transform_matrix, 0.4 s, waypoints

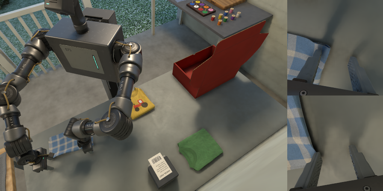R 621 -84 799, -6 7 -100, 80 60 0, 48. L 474 94 800, 4 -7 -100, 80 61 -1, 48. Base. Camera 674 535 1777, -54 -20 -82, -29 96 -5
right matrix: -0.599 0.799 -0.059 0.621 0.795 0.602 0.072 -0.084 0.093 -0.004 -0.996 0.799; gripper: 0.048
left matrix: -0.605 0.795 0.040 0.474 0.792 0.606 -0.073 0.094 -0.083 -0.012 -0.997 0.800; gripper: 0.048
base: 0.000 0.000 0.000

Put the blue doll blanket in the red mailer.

right matrix: -0.599 0.799 -0.056 0.624 0.796 0.601 0.070 -0.082 0.090 -0.003 -0.996 0.844
left matrix: -0.599 0.800 0.041 0.477 0.797 0.600 -0.075 0.095 -0.084 -0.012 -0.996 0.842
